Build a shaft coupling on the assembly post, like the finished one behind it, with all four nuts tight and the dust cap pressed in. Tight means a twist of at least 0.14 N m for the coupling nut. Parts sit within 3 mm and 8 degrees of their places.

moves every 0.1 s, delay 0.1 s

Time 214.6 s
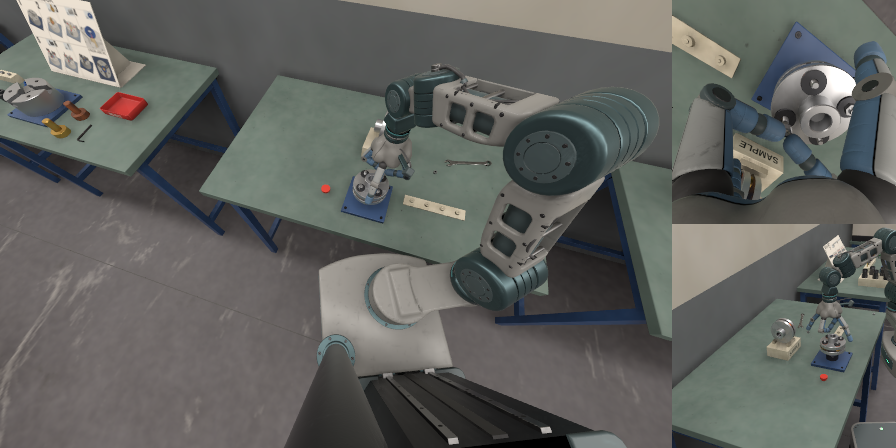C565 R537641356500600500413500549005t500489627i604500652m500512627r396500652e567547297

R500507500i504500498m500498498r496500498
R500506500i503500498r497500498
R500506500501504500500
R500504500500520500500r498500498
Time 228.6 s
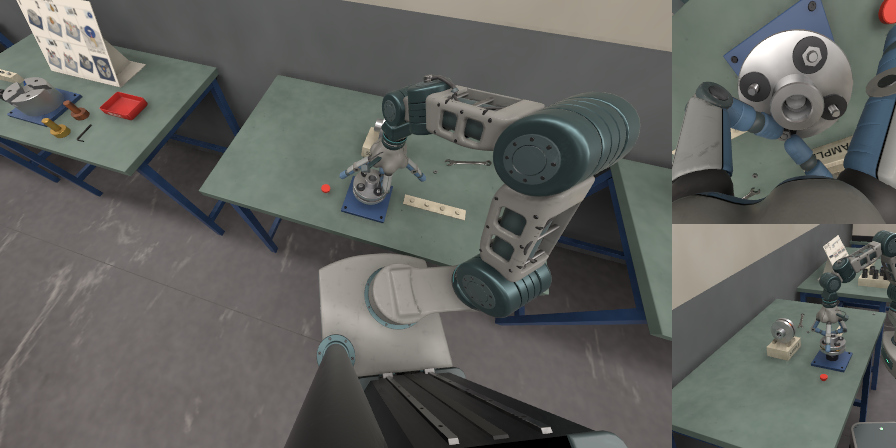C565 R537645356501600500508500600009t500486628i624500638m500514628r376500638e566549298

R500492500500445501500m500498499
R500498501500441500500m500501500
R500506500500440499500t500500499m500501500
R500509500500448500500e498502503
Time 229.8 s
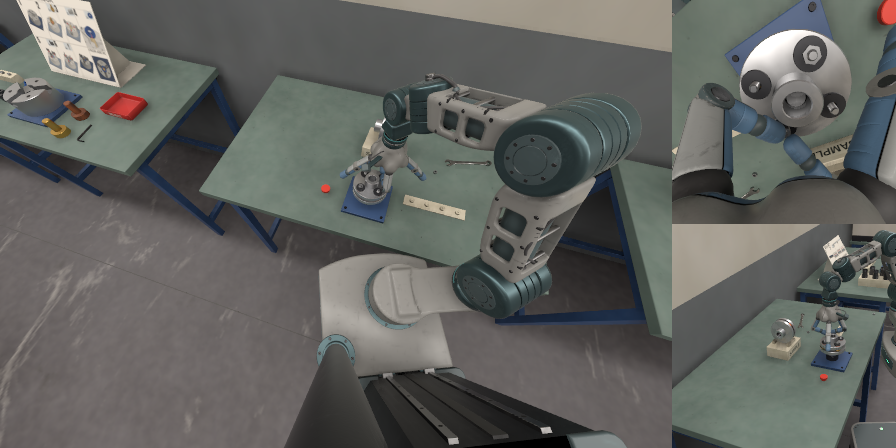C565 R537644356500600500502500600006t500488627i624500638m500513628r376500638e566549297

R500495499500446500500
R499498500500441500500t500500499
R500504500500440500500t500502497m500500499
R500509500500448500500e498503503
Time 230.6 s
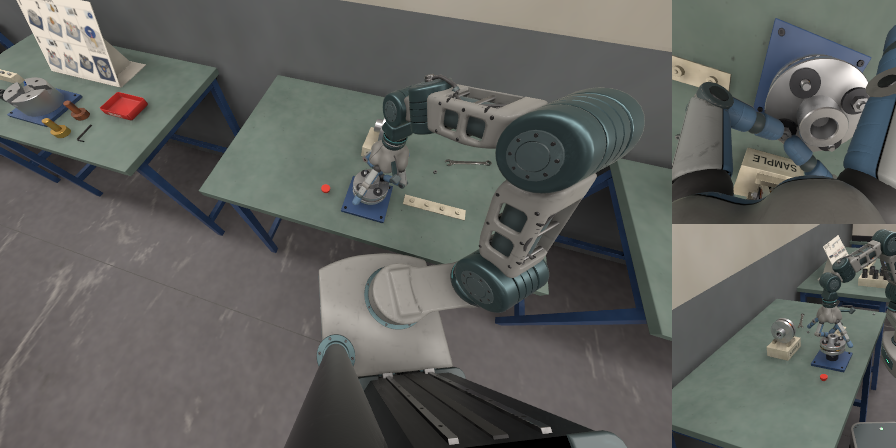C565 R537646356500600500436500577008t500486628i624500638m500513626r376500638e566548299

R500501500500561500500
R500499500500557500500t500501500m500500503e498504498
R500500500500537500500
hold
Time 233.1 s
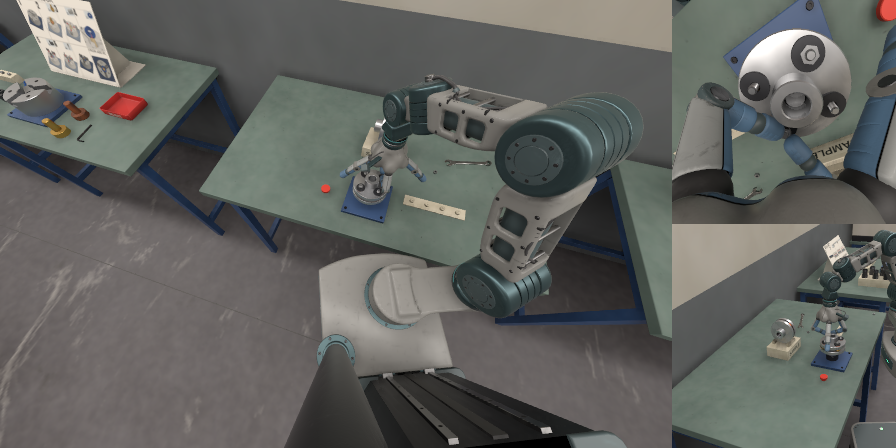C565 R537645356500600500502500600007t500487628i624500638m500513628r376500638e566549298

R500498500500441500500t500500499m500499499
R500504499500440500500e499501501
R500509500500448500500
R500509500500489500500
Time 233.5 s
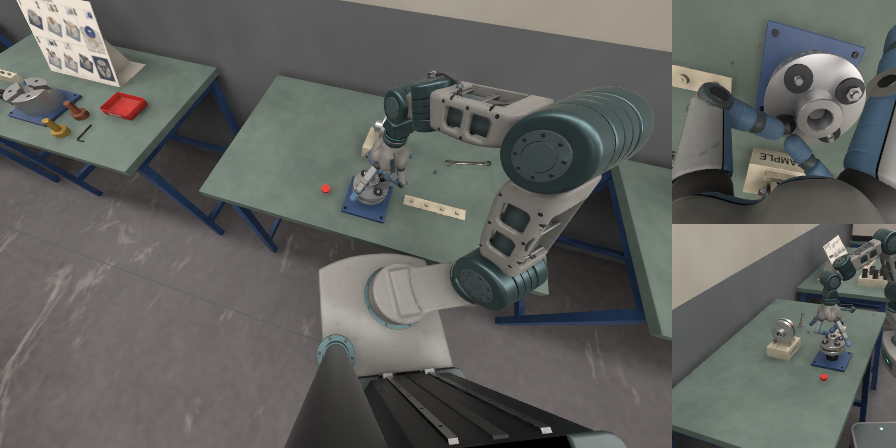C565 R537644356500600500421500561007t500487628i624500638m500513628r376500638e566548298

R500506500500533500500
R500504500500556500500
R500504500500561500500m500501502
R500502500499562500500m500501503e498505499
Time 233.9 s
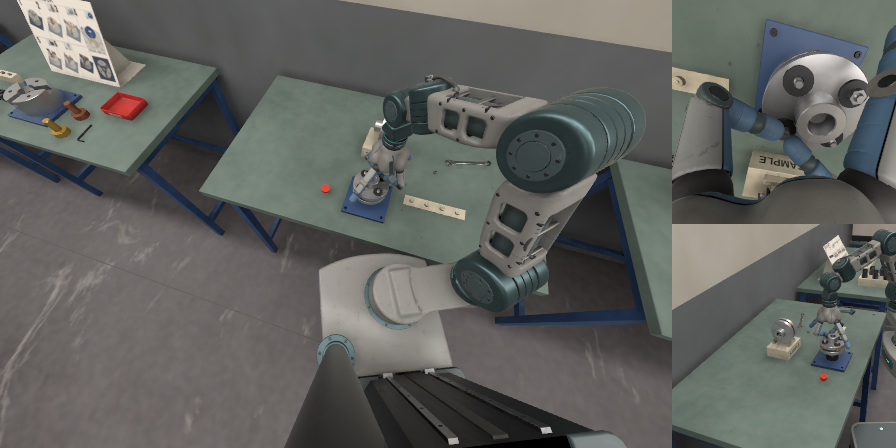C565 R536646356500600500445499583007t500487627i624500638m500512626r376500638e566548299

R500500499499554500500t500501501
R500495499500513500500m500501503
R500492500500468500500
R501493500500445500500
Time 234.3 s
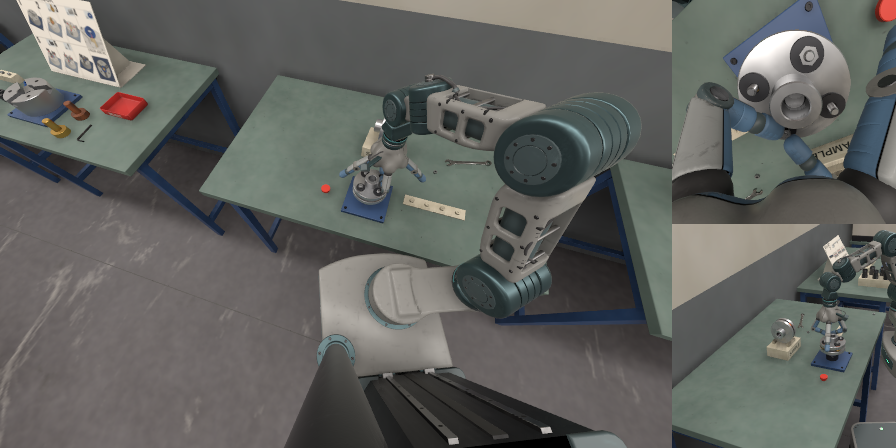C565 R536645356500600500502500600007t500487628i624500638m500513628r376500638e566549298

R500498500500440500500m500500499
R500505500500440500500e499501502
R499509501500448500500
R500509500500489499500t500499500
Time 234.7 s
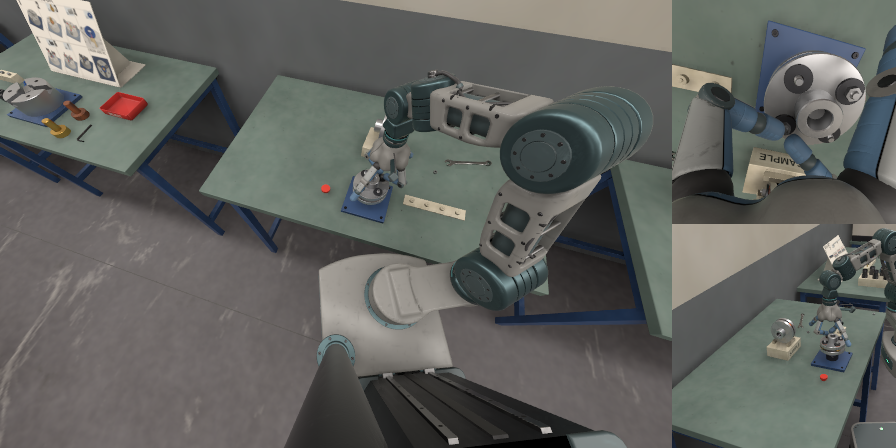C565 R537644356500600500427500569007t500488628i624500638m500513628r376500638e566548298

R500506500500533499500
R500505500500556500500m500499501
R500504500500561500500
R500502500500562500500e498504497
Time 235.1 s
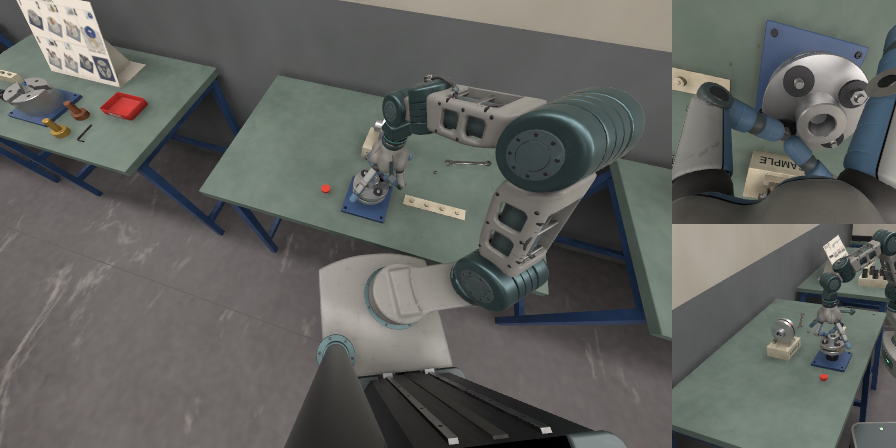C565 R536646356500600500445500583007t500487626i624500638m500513626r376500638e566548299

R500500500500554500500m500500502
R500495499500513500500t500500502
R500492500499468500500
R500493500500445500500
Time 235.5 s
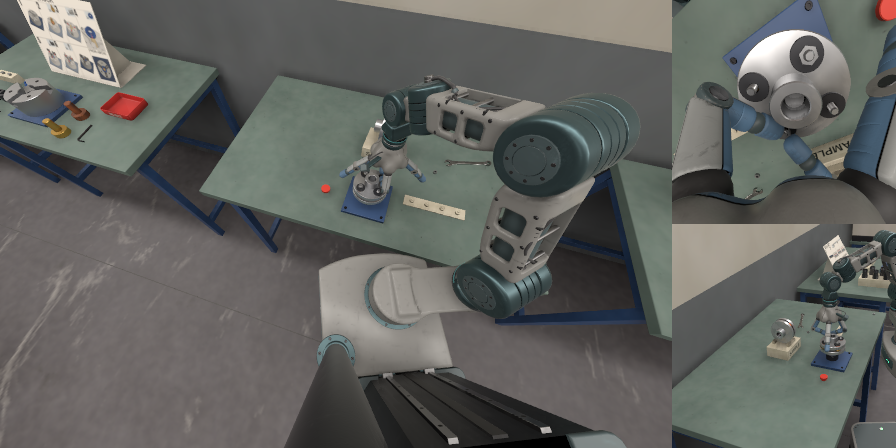C565 R536645356500600500502500600008t500486628i624500638m500513628r376500638e566549298

R500498500500440500500t500500499
R500505500500440500500e499501502
R500510500500448500500m500500499e498503503
R500509500500489500500e498503502
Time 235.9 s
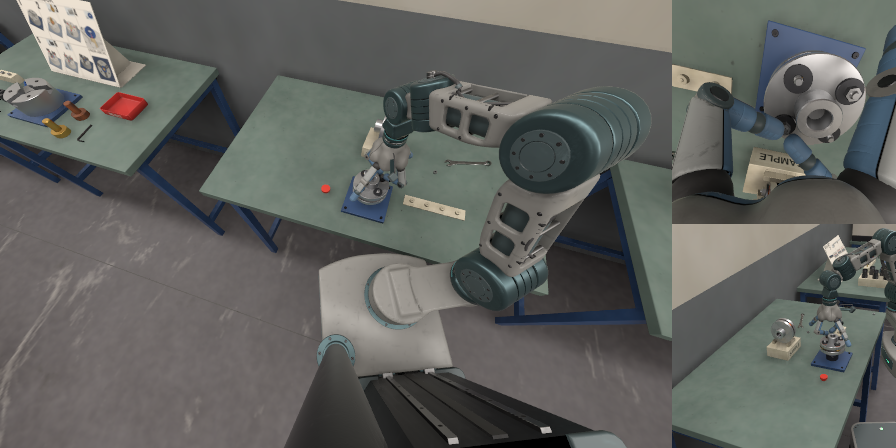C565 R536644356500600500427500569007t500487628i624500638m500513628r376500638e566548298

R500506500500533500500e498503501
R500504500500556500500t500500501
R500504500500561500500m500501502
R500502500500562500500
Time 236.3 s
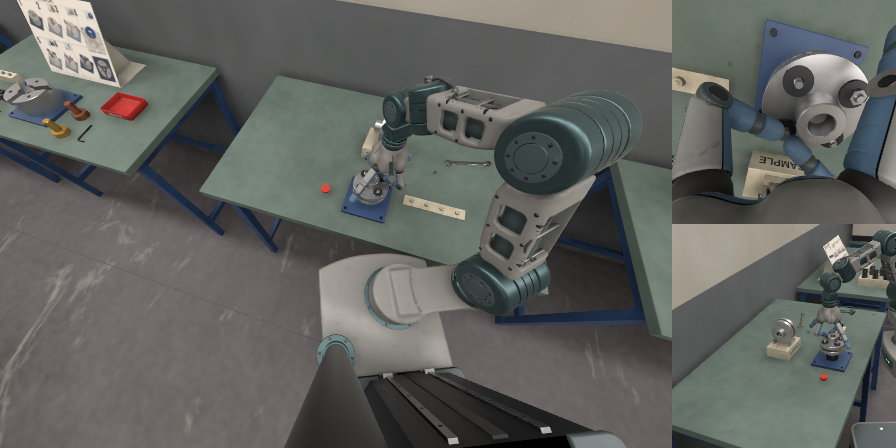C565 R536646356500600500445499583007t500487626i624500638m500513626r376500638e566549298

R500500500500554500500m500501503
R500496500499512500500t500500502
R500492500499468500500e502499497
R500493500500445500500e501499497
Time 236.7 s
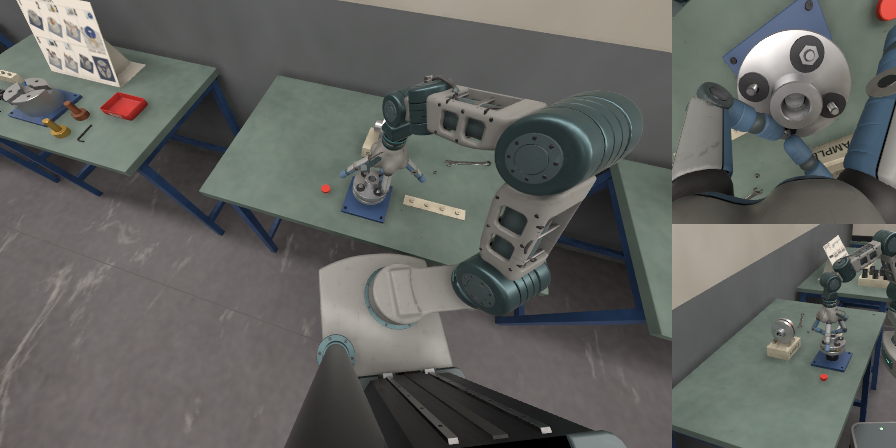C565 R536645356500600500502500600008t500487628i624500638m500514628r376500638e566549298

R500497499500440500500t500500499m500499499e501499499
R500505500500440500500
R500510501500448500500
R500509500500489500500
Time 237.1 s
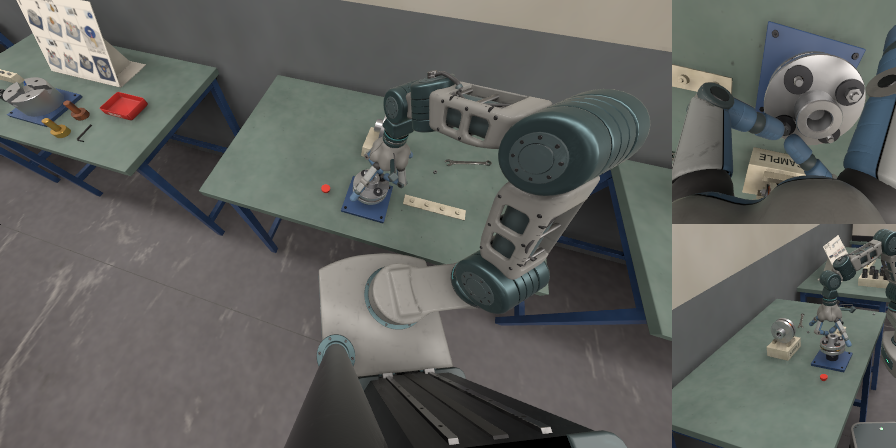C565 R536645356500600500421500561007t500487627i624500638m500513628r376500638e566548298

R500506499500534499500
R500505499500557499500t500500501
R500504500500561500500e498504498
R500502500500561500500t500500502m500500502e498505497
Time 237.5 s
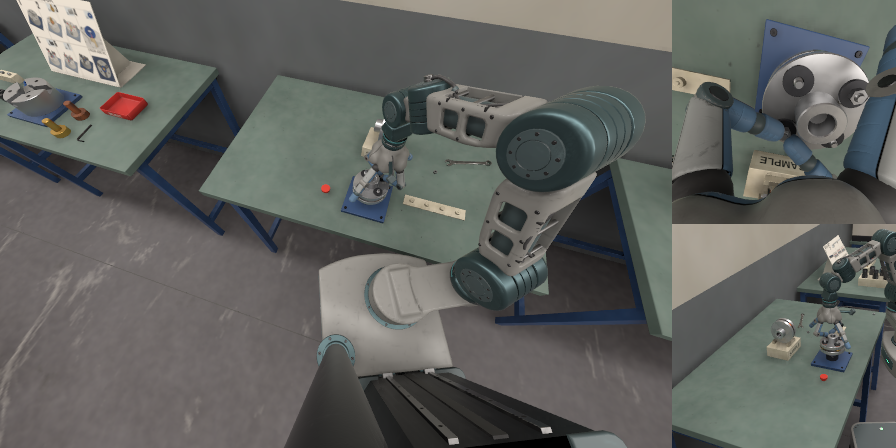C565 R536646356500600500445500584007t500487626i624500638m500513626r376500638e566548299

R500500499500553500500
R500496500500512500500t500500502m500500502
R500492500500468500500
R500493500499445500500m500500501
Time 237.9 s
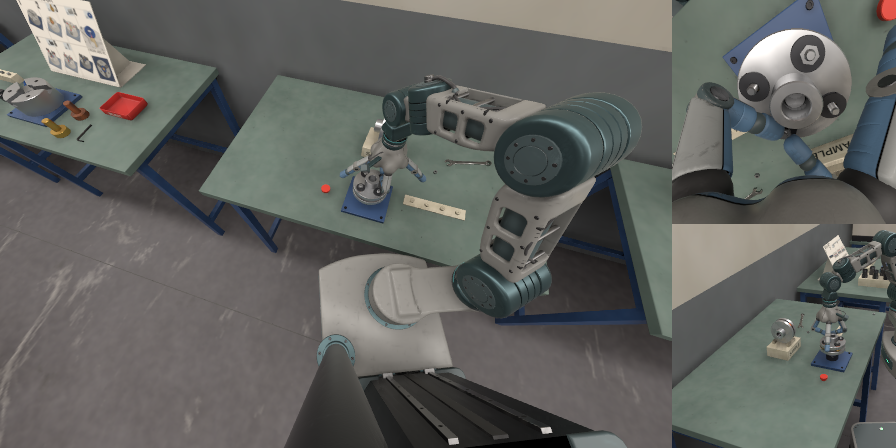C565 R537645356500600500502500600007t500487628i624500638m500513628r376500638e566549297

R500498500499440500500t500500499m500500499
R500505500500440500500m500500499
R499509500500449500500e498502502
R500508500500489500500e497504501
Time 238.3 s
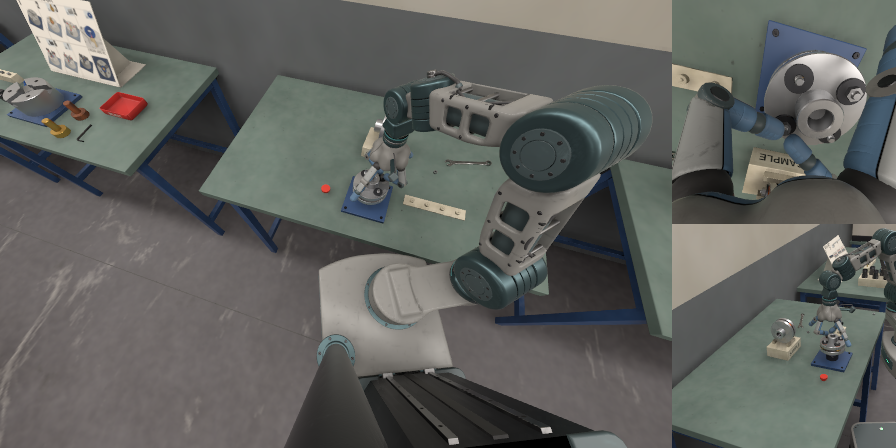C565 R537644356500600500427500568007t500487628i624500638m500513628r376500638e566547298

R500506500500533500500e498504500
R500505500500556500500
R500504500500561500500
R500502500500562500500t500500502m500500502
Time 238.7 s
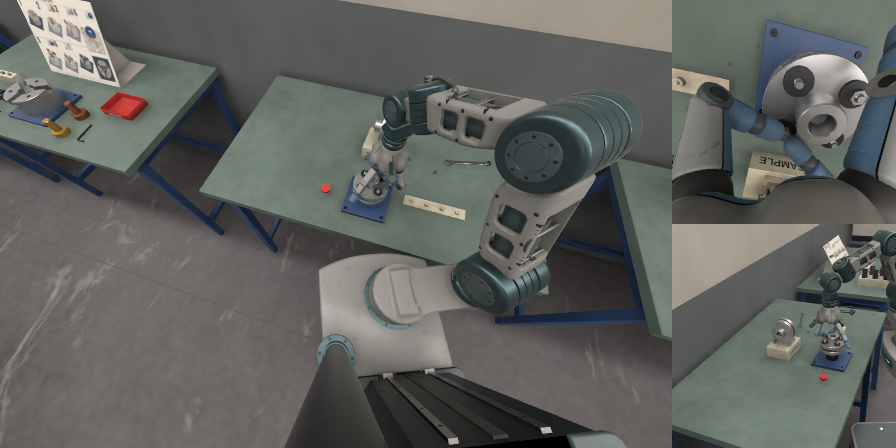C565 R536646356500600500445500583007t500487626i624500638m500513626r376500638e566549298

R500501500500558500500
R500501500499537500500t500500502m500500502
Rm500500502
R500502500500503500500t500499502
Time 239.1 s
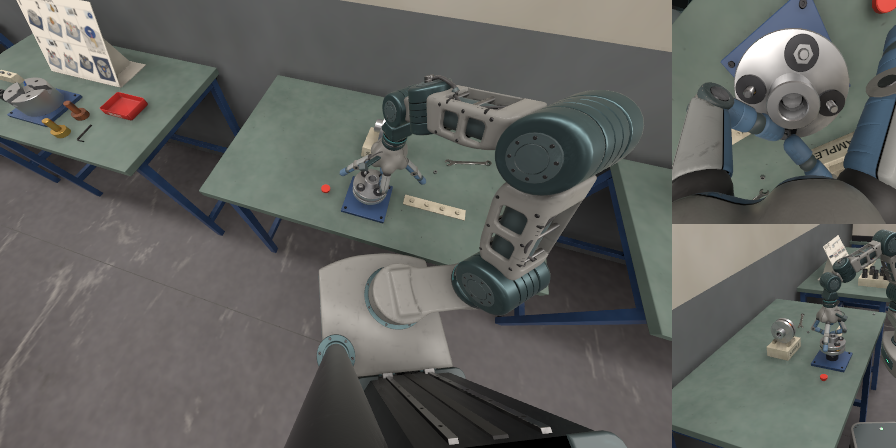C565 R536645356500600500518500598007t500487627i624500638m500513627r376500638e566549298

hold
hold
R500497500500476500500e500501498
R500493500500452500500
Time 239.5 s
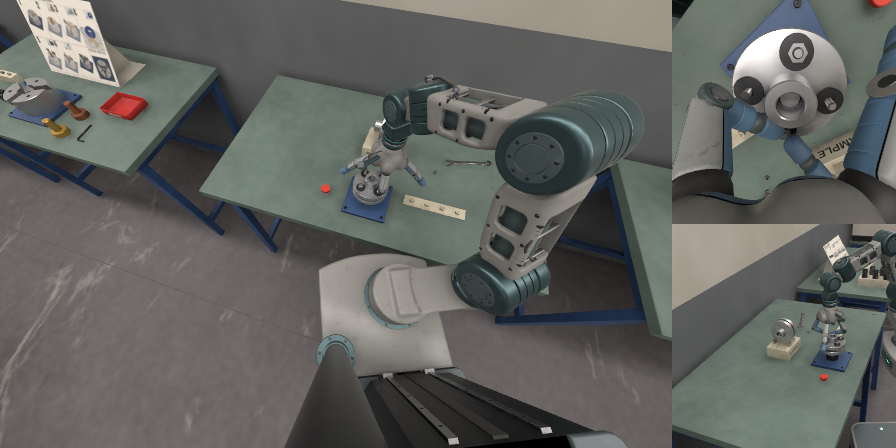C565 R536645356500600500518500598007t500487628i624500638m500513628r376500638e566549298

R500493500500441500500
R500498500500440500500t500501499m500500499
R500505500500440499500
R500509500500449499500
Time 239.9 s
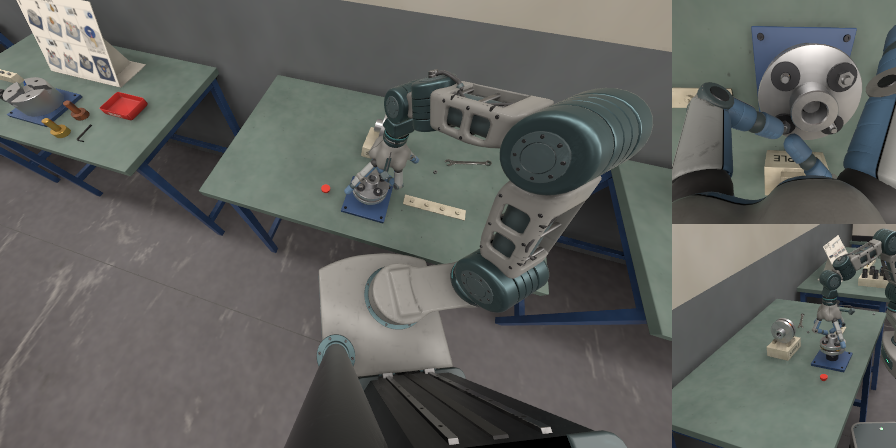C565 R536643356499600500444499583008t500486629i624500638m500513629r376500638e567548297

R500509500500489499500t500500499e497503501
R500506500500533500500e497505499
R500504500500556500500e498505499
R500504500500561500500
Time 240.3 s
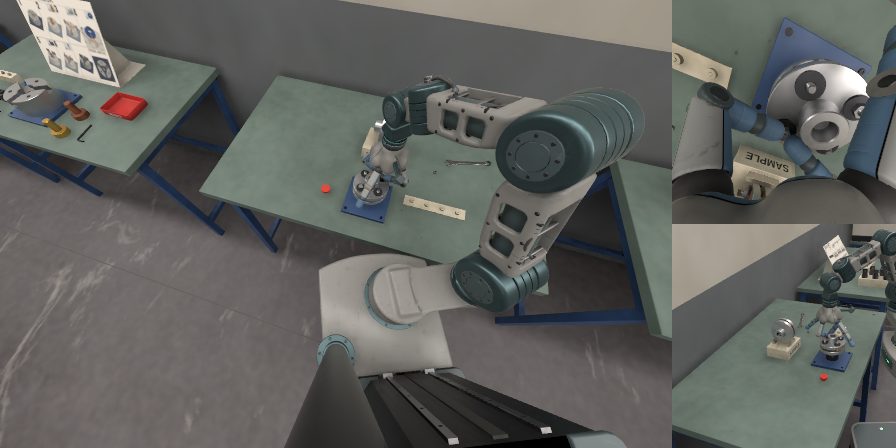C565 R536646356500600500436500577007t500487627i624500638m500513626r376500638e566549299

R500502500500562500500t500500501m500500502
R500499500500554500500
R500495500499513500500t500500502
R500492500500468500500
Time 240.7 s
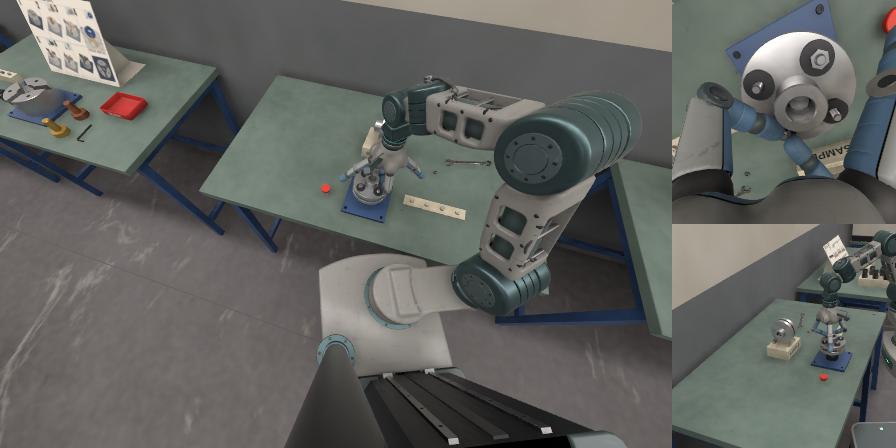C565 R536646356500600500504500600007t500487627i624500638m500513627r376500638e566549298

R500493500500445500500
R500498500500440500500t500500499e500500499
R500505500499440500500m500500499
R500509499500448500500
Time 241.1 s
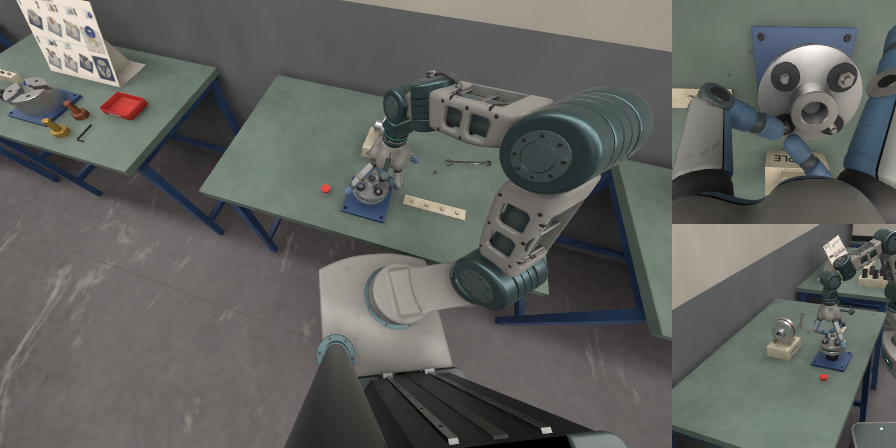C565 R536644356500600500435500576007t500487628i624500638m500513628r376500638e566548298

R500509500500489500500
R500506500500533500500
R500504500500556500500t500500501
R500504500500561500500m500500502e498504498
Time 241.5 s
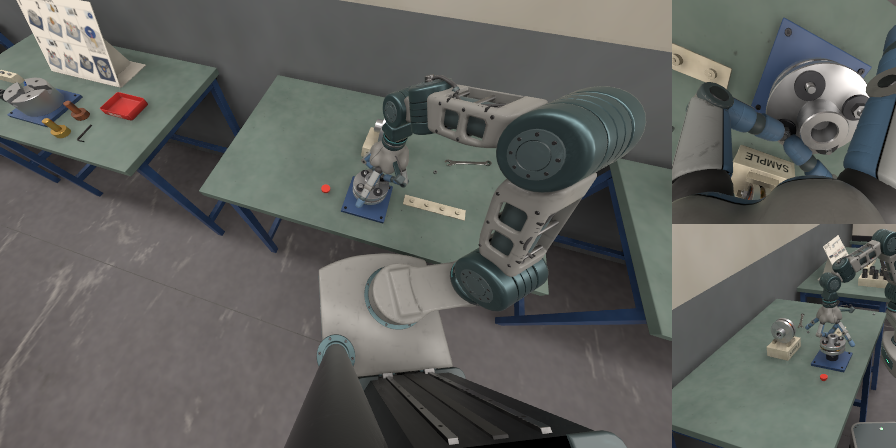C565 R536646356500600500428500570007t500487626i624500638m500513626r376500638e566548299

R500502500500562500500t500500502e498505498
R500500500499554500500m500500503
R501496500499512500500m500500503
R501492500500468500500
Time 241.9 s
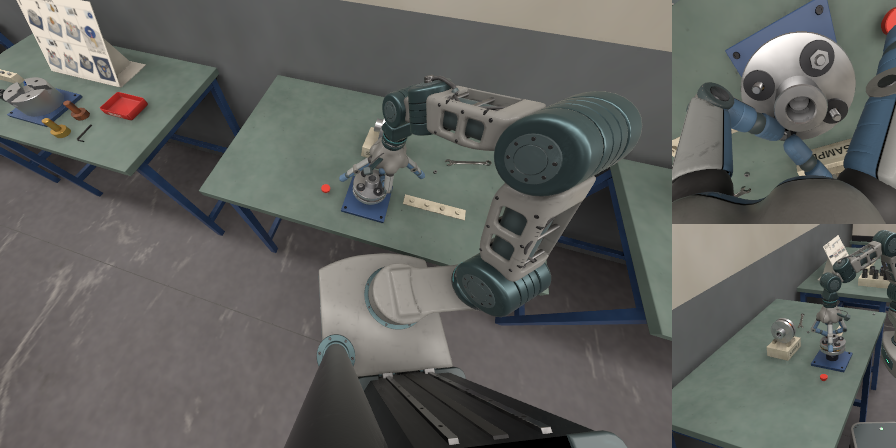C565 R536645356500600500507500600007t500487628i624500638m500513627r376500638e566549298

R500493500500445500500
R500498500500441500500m500500499
R500505500500440500500t500500499e498501502
R500509500500448500500e497503502
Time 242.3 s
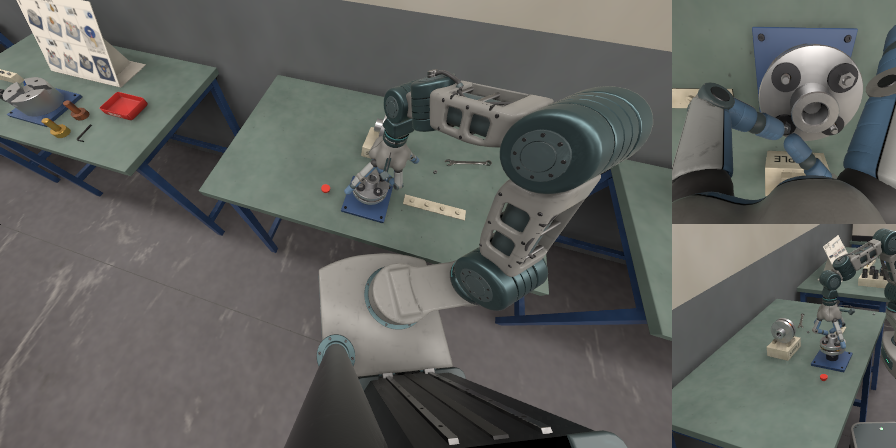C565 R537643356500600500444500583007t500487628i624500638m500513629r376500638e567547298

R500508499500489500500
R500506500500533499500
R500505500500556499500
R500504500500561500500t500500501
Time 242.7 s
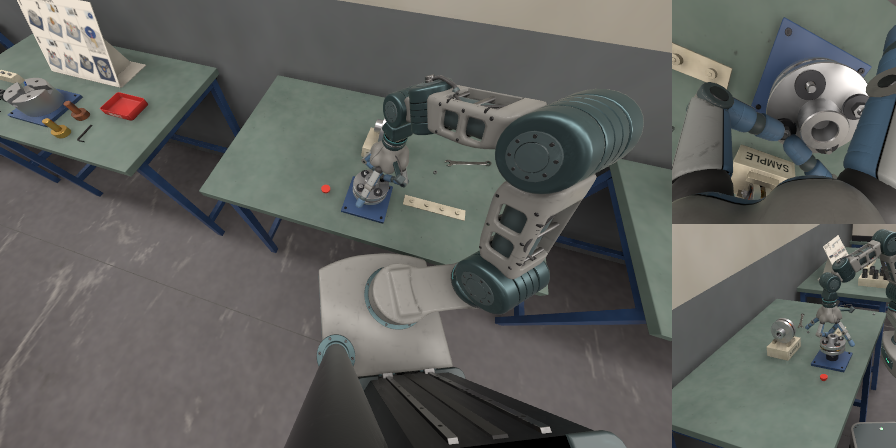C565 R536646356500600500436500577006t500487626i624500638m500513626r376500638e566549299

R500503500500562500500
R500500500500553500500t500500502m500501503e499504497
R500496500500512500500
R500492500500468501500m500501503
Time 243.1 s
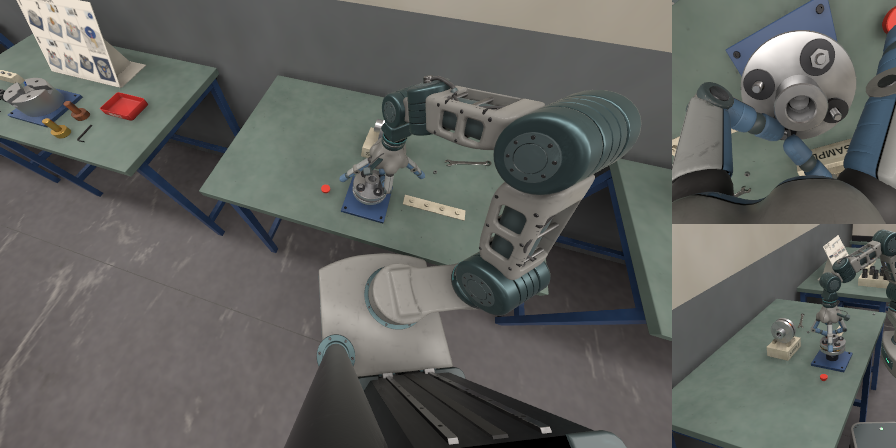C565 R536646356500600500504500600007t500487627i624500638m500513626r376500638e565549298

R500493500499445500500m500500501
R500498500500441500500m500500499
R500505500500440500500t500500499m500499499
R500509500500448500500
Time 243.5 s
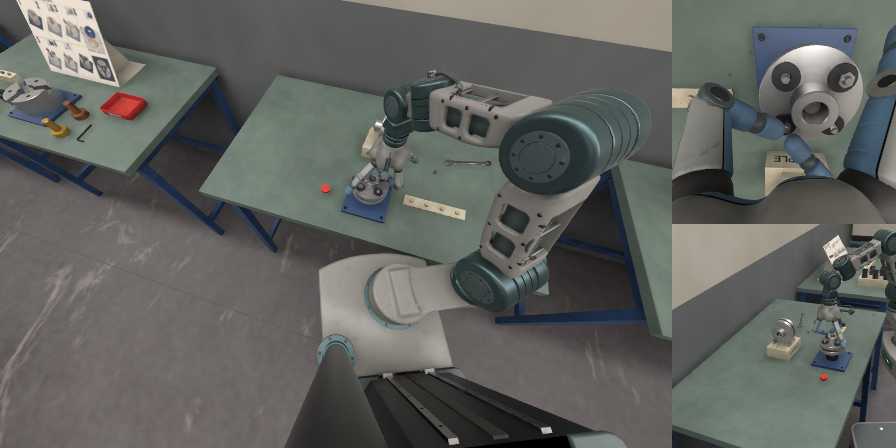C565 R537644356500600500435499576007t500487628i624500638m500513628r376500638e567547298

R500509500500489499500e497503501
R500506500500534499500e497505499
R500505499500556500500t500500501e498504499
R500504500500561500500e499502499
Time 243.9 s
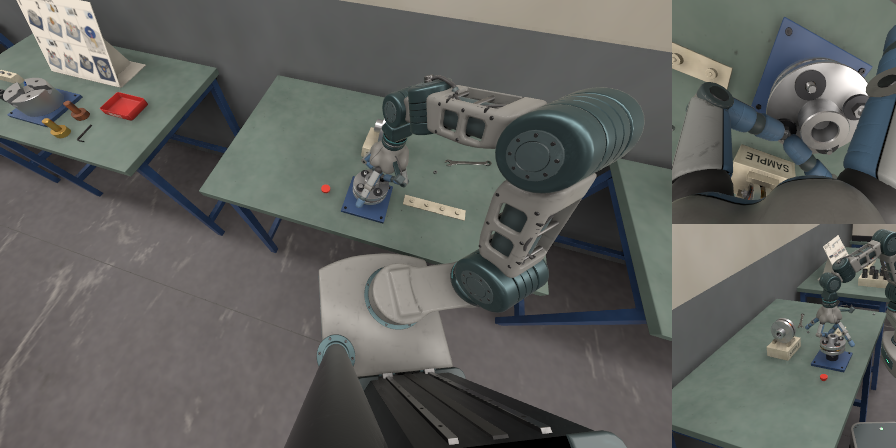C565 R536646356500600500428500570007t500487627i624500638m500513627r376500638e566548299

R500502499500562500500e499502498
R500500500500553500500t500500502m500501502
R500496500500512500500
R500492500500468500500
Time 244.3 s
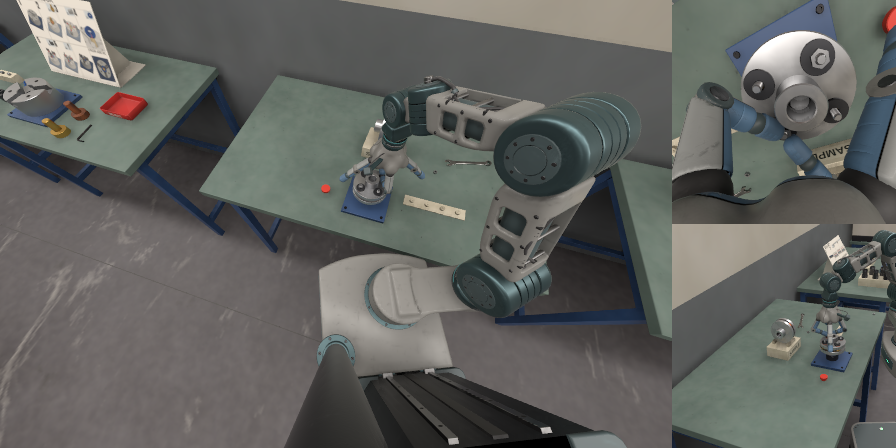C565 R537646356500600500504500600007t500487627i624500638m500513627r376500638e565549298

R500493500499445500500
R500498500499440500500
R500505500500440500500t500500499e499501502
R500509500500449500500m500500499e498503502
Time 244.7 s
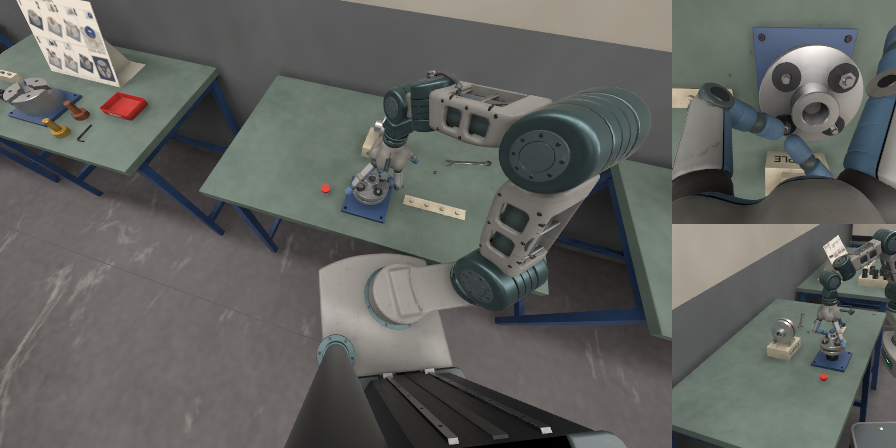C565 R537644356500600500444500583007t500487628i624500638m500513628r376500638e566548298

R500508499500489500500
R500506500500533500500
R500504500500556500500m500500501
R500503500500561500500m500500502
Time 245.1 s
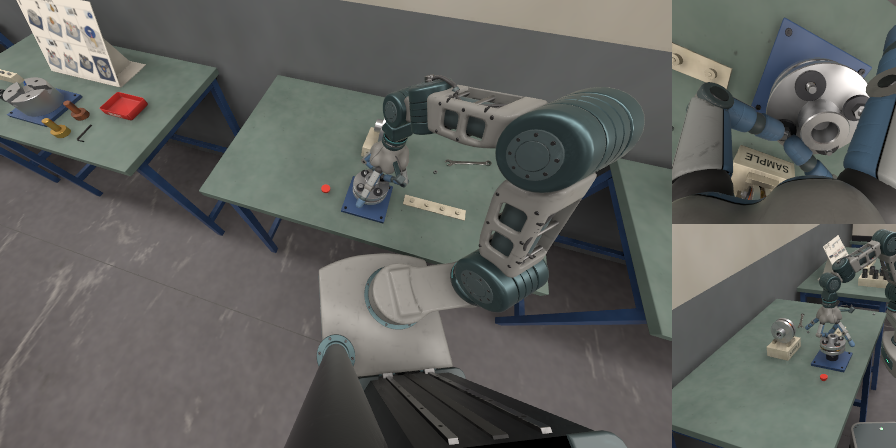C565 R536646356500600500428500569007t500487627i624500638m500513626r376500638e566548299

R500502500500562500500e498504498
R500499500500554500500t500500501m500500503
R500495500500513500500
R500492500499468500500t500500501
